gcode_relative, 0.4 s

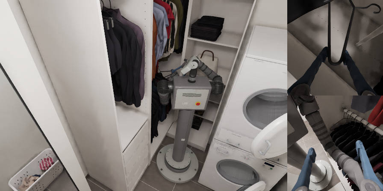R 354 79 1142, -47 73 -50, 79 60 13, 124. L 715 79 957, 93 -1 -36, 33 42 85, 40. Camera -1323 350 2230, 77 4 -63, 4 -100 -1

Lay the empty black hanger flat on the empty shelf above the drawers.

T2 G91 G1 X-11.6 Y-7.5 Z9.0 A-8.8 B-3.3 C-1.7 S30.7
